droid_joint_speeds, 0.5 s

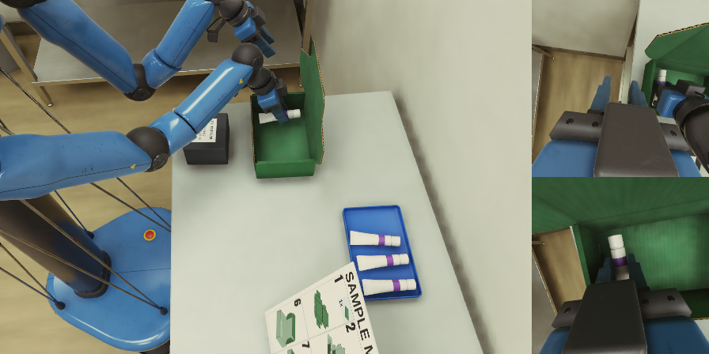R joints -43 42 60 -16 -85 43, 599 186 922, 40 -1 -92, -1 -100 0, 28. L joints 16 17 123 8 -105 -13, 572 320 1044, 58 2 -82, -2 -100 -4, 34. Torso joints 679. Base. Camera 482 -560 1827, 5 51 -86, 100 -9 0

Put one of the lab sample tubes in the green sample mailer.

[0.00, 0.00, -0.09, 0.00, 0.09, 0.02, 0.74, 0.00, 0.00, 0.00, 0.00, 0.00, 0.00, 0.64, 0.000, 0.000, 0.000, 0.000]
